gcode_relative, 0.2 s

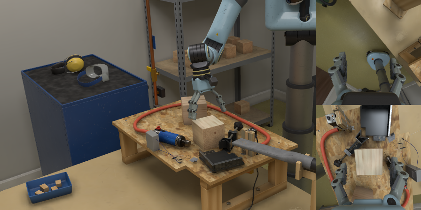R 494 -346 115, 21 15 -97, 58 -82 0, 104. L 614 241 146, 0 0 -100, 0 -100 0, 104. Camera 1977 -126 808, -89 -24 -39, -23 97 -8

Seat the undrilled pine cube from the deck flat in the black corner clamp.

T1 G91 G1 X1.0 Y0.2 Z-3.4
